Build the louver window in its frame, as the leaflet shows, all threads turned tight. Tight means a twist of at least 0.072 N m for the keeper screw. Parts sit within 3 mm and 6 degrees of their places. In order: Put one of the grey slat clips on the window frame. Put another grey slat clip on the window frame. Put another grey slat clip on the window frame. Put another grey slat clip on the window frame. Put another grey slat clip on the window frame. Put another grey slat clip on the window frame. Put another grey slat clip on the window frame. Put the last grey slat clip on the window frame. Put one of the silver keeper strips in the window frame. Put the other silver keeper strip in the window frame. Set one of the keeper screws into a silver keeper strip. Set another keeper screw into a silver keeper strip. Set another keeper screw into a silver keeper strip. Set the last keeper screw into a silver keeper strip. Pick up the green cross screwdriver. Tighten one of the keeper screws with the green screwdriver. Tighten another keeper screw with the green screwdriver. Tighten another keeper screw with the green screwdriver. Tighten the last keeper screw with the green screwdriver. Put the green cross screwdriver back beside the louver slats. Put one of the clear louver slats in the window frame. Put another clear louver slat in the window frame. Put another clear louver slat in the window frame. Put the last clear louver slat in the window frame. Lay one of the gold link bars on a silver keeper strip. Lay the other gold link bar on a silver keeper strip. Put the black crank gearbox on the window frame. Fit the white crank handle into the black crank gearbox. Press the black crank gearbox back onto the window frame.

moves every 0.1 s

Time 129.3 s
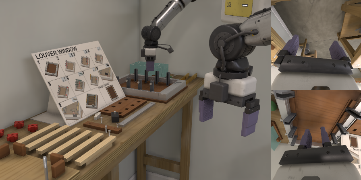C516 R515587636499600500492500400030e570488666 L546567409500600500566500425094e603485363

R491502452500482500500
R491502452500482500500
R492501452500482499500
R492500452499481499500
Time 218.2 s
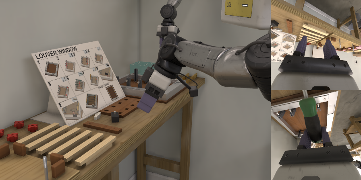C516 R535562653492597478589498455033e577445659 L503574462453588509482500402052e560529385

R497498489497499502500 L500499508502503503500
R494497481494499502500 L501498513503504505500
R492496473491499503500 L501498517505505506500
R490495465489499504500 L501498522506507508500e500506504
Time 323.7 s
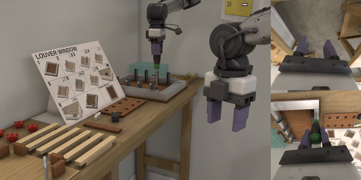C516 R520560597501600500463500407029e564499664 L546567410500600499566500425052e603485363

R499503500500518499500
R499504500500518499500
R501503500500519500500
R502503499501519501500
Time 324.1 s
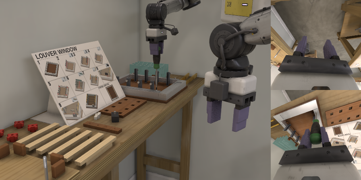C516 R520560597502600500440501420029e564499664 L546567410500600499566500425052e603485363

R501504499501519500500
R501503500500518500500
R501503500500518500500
R501503500500519500500
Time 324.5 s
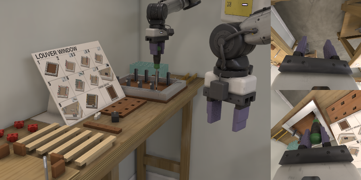C516 R520560597501600500421500439029e565499664 L546567410500600499566500425052e603485363

R499504500500519499500
R501504500500519500500
R501503500500519500500
R501503500500518500500
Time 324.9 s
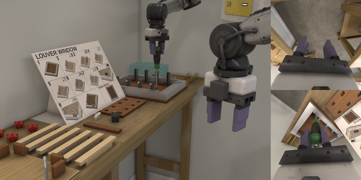C516 R520560597501600499407501463029e565499664 L546567410500600499566500425052e603485363

R501503500500518500500
R501504498501519500500
R501501498501514500500
R501498500500504500500
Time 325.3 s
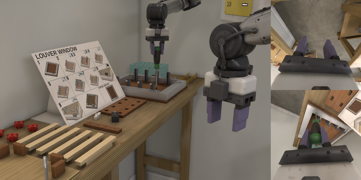C516 R520560596501600500401501485029e565500663 L546567410500600499566500425052e603485363

R501498501499498500500
R499499500500496499500
R499499500500496499500
hold
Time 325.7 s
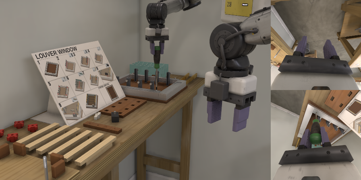C516 R520559596501600500402501482029e565500664 L546567410500600499566500425052e603485363

R500498501
R500497500
hold
hold
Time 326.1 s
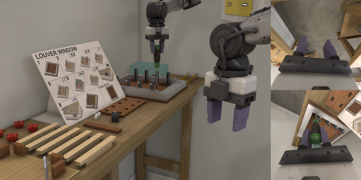C516 R520558597502600499402501481029e565499664 L546567410500600499566500425052e603485363

hold
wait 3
R502500500500500501500
R502500500500490501500
R500500500500472500500
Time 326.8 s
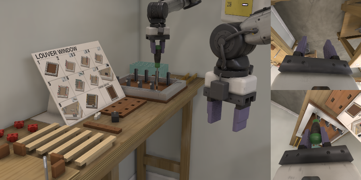C516 R521558597501600499404501471029e565498664 L546567410500600499566500425052e603485363

R499499500500459500500
R500500500500454500500
R500500500500454500500
R499500500500454500500
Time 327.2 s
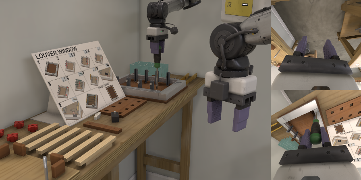C516 R521558597501600500443501418029e565498664 L546567410500600499566500425052e603485363

R499499500500454500500
R500499500500454500500
R500500500500454500500
R500500500500454500500
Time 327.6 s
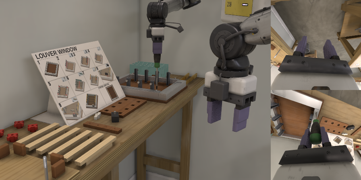C516 R520558597501600501508500400029e564498664 L546567410500600499566500425052e603485363

R500500500500454500500
R500499500500454500500
R500499500500454500500
R500500500500454500500
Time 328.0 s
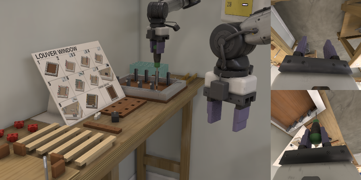C516 R521558597500600501569500428029e564498664 L546567410500600499566500425052e603485363

R501500500500454501500
R499500500500454500500
R500500500500454500500
R500500499500454500500
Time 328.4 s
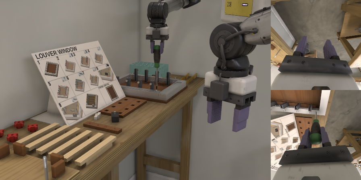C516 R521558596500600501599501487029e564497664 L546567410500600499566500425052e603485363

R500499500500454500500
R500499500500453500500
R500500500500454500500
R500500500500454500500
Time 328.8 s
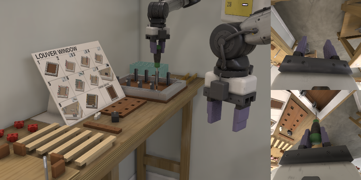C516 R521558596499600500585500553029e564496664 L546567410500600499566500425052e603485363

R500500501499454500500
R499500501499454500500
R500500500500454500500
R500500499500454500500
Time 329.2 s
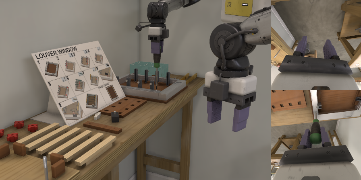C516 R520558597500600499533501594029e564496664 L546567410500600499566500425052e603485363

R500500500500454500500
R500500500500454500500
R500499500500464500500
R500499500500482500500
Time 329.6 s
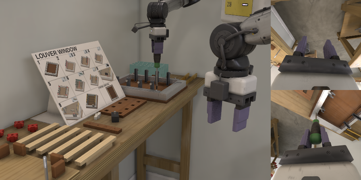C516 R520558597500600499476501597029e564496664 L546567410500600499566500425052e603485363

hold
R500500500
R500500500500500500500
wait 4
R499500499
hold
